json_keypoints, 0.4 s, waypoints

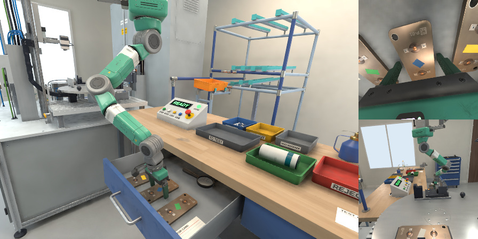R -11 355 14, -16 -8 -98, 44 -90 0, 92. Camera 103 1000 528, -27 -92 -28, -96 27 5
{"arm": {"points": [7.4, 364.4, 131.7, -35.7, 405.4, 13.6, 13.1, 305.1, 13.6]}}

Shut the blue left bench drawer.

{"arm": {"points": [23.3, 374.4, 246.2, -19.8, 415.3, 127.9, 29.0, 315.0, 128.0]}}
